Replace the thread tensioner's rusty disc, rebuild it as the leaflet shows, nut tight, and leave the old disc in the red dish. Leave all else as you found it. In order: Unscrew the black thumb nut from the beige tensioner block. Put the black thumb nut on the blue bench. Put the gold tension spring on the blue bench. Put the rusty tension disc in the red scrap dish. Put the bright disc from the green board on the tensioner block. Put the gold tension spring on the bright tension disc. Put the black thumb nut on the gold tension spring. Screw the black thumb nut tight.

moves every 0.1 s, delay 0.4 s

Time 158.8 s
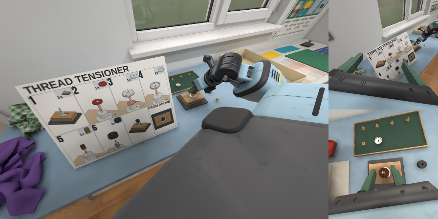C550 R536592361471583549586500551041e620572307 L427525260517529594588539473110e385562162 E458550

hold
hold
hold
R500498500
R501496501501500499500
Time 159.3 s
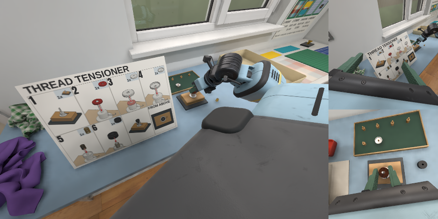C550 R536592361471583548586500551028e620573307 L427525260517529594588539473110e385562162 E458550

R501496501504500494500
R501496501507500489500
R501495502506500491500
R501495502502500497500
R501495501497501506500
R500493501494501511500
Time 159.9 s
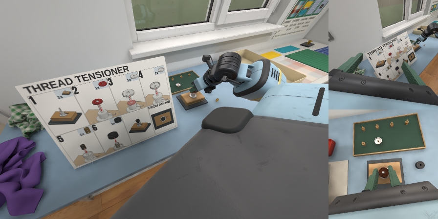C550 R536591361478582552585491551028e620568310 L427525260517529594588538473110e385562162 E458550

R500492501495500509500
R500493500
hold
hold
hold
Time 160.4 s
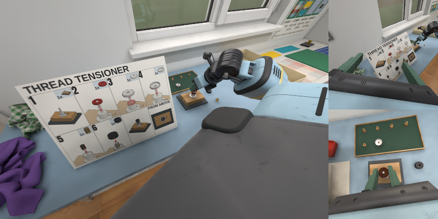C550 R536588361471583548586500551028e619571309 L427525260517529594588539473110e385562162 E458550

R500502500
R500504501
R500507500
R500509500
R500512500
R500515500
